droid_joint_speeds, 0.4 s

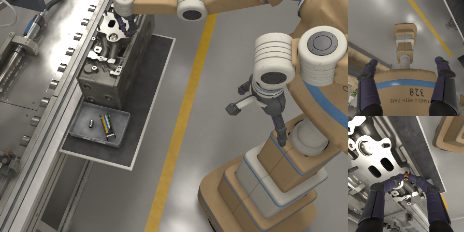R joints 50 35 7 39 81 -105 146, 377 -631 1118, 4 -4 -100, -20 98 -4, 7, tips 0 -12 145, 0 12 145. L joints 151 -18 -134 74 -12 80 -53, 314 -24 1416, -18 0 -98, 0 -100 0, 126, tips 0 75 146, 0 -74 147. Torso joints 760. Camera 681 193 2117, -25 -39 -88, -86 50 2

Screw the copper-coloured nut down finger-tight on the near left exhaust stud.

[-0.01, 0.01, -0.02, 0.01, 0.02, -0.02, -0.01, 0.87, 0.000, -0.044, 0.010, 0.000, 0.048, 0.013, 0.00, 0.00, 0.00, 0.00, 0.00, 0.00, 0.00, 0.00, 0.000, 0.000, 0.000, 0.000, 0.000, 0.000, 0.000]
